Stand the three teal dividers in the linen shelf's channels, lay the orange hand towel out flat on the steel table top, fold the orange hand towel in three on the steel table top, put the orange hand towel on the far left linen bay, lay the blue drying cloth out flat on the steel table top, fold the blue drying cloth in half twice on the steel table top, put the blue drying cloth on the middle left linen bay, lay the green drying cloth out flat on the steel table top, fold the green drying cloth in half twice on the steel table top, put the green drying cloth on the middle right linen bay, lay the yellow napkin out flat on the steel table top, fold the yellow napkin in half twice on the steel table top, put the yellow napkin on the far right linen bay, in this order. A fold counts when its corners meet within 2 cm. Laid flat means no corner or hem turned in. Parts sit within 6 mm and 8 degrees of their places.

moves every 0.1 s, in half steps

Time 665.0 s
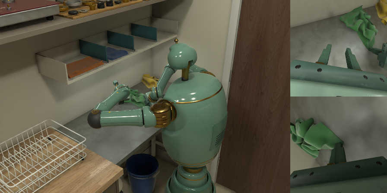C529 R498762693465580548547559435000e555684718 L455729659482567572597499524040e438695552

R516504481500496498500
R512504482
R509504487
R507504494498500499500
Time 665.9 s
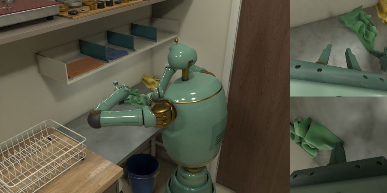C529 R501762690465581547549559436000e554684717 L455729659482567572597500524040e438695552

R503504481495500497500 L495498489
R502504475493500496500 L495498487
R503504470492500494500 L494498485
R502504468493500496500 L494496483
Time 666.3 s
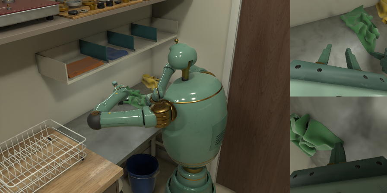C529 R501763685467583544551555434000e552683716 L453729656482567572597499524040e438695549

R502504468493500496500 L494496483
R502504467492500494500 L494498483
R502504467492500494500 L494498483
R504504466492500494500 L493498481
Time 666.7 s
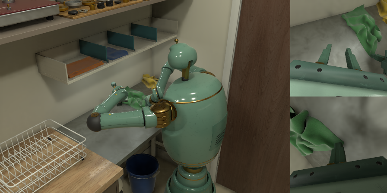C529 R501763679469586541552551431000e547683713 L452729653482567572597500524040e438694544

R504504468492500494500 L494496483
R504504468493500496500 L494496483
R504504468493500496500 L492496484
R504504466492500494500 L492496484
